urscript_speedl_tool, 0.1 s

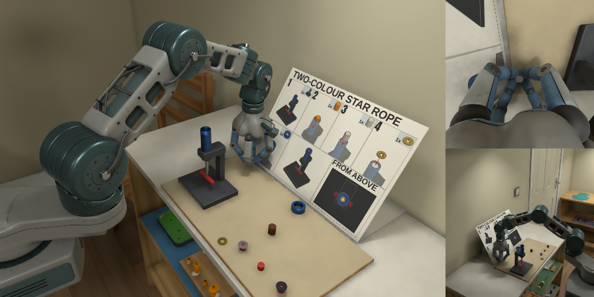R 81 620 882, 0 100 0, -97 0 25, 13, tips 0 -16 157, 16 0 157, 0 16 158, -16 0 157. Camera 1440, 0 55 83, 100 0 0

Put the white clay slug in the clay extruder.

speedl(in_tool([0.050, 0.038, -0.167, 0.00, 0.00, 0.26]), a=5)
rq_move(255)
set_thumb([0.000, 0.000, 0.000])
set_index([0.000, 0.000, 0.000])
set_middle([0.000, 0.000, 0.000])
set_ring([0.000, 0.000, 0.000])
